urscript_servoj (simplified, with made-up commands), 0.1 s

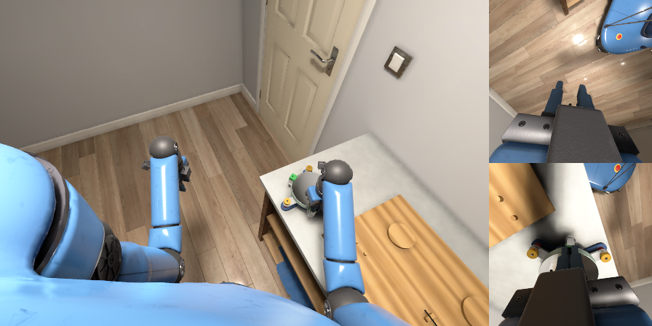R joints -14 10 99 0 -109 168, 480 -113 96, 0 0 -100, -45 89 0, 6. L joints 25 3 108 2 -109 -108, 420 363 98, 4 -2 -100, -99 -10 -4, 30. Torso joints 798. Base. Camera 97 22 852, 53 17 -83, 31 -95 0
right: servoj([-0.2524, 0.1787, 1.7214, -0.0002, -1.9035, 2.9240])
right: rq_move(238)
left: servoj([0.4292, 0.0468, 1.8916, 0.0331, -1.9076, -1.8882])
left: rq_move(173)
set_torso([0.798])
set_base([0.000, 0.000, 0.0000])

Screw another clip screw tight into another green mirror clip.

right: rq_move(203)
set_base([0.000, 0.000, 0.0002])
